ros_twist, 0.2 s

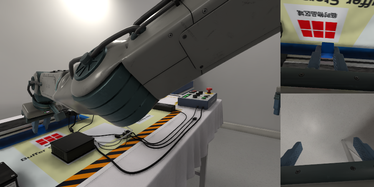R 599 -239 30, 0 0 -100, 0 100 0, 110. L 599 843 54, 41 38 -83, -69 73 0, 24. Camera -12 560 289, 97 -15 -20, -16 -99 -3

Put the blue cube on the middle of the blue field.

right_twist: {linear: {x: 0.000, y: 0.000, z: 0.000}, angular: {x: 0.00, y: 0.00, z: 0.00}}
right_gripper: {position: 0.110}
left_twist: {linear: {x: 0.013, y: -0.027, z: 0.044}, angular: {x: 0.00, y: 0.00, z: 0.00}}
left_gripper: {position: 0.014}
